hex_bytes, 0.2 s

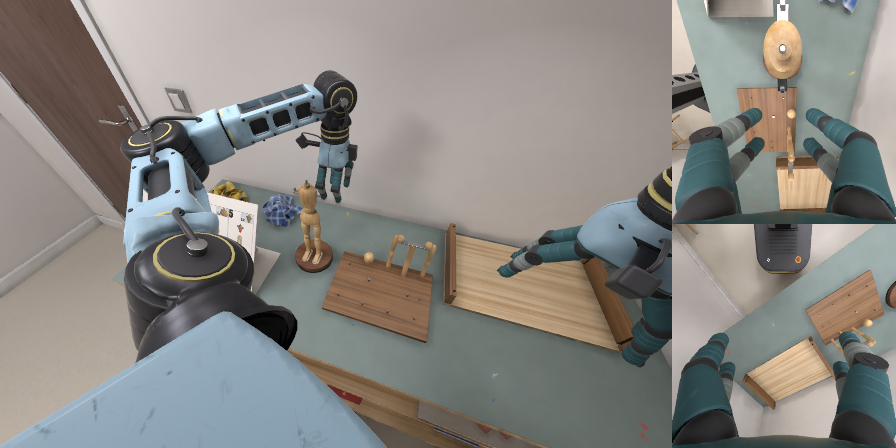R 278 275 145, 0 100 0, -62 0 78, 112, tips 19 -66 131, 19 66 131, -19 66 131, -19 -66 131. L -2 389 502, 0 100 1, 34 -1 94, 45, tips 19 30 131, 19 -31 131, -19 -30 131, -19 31 131. Base. Head 52 46. Camera 710, 0 72 70, 100 0 0

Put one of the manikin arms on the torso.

80080080080080080000080080080080080080080080080080080080065C8408C57FF8057E4984800800800800800800800800800800800800800800800800800
